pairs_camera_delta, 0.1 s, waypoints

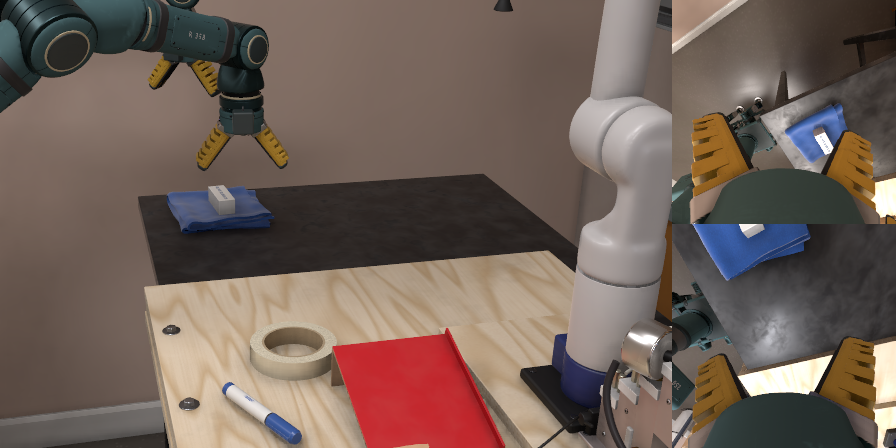R -151 -93 1551, -2 93 37, 99 -3 14, 86. L -290 -256 1854, -3 93 37, 94 15 -30, 87. Camera 629, 3 -93 -37

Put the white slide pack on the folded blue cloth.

R: position x=+11 y=+7 z=-27 rotation rx=-0.4 ry=+1.9 rz=+1.2 grip=+1 | L: position x=-1 y=-1 z=+0 rotation rx=+0.0 ry=+0.8 rz=-0.1
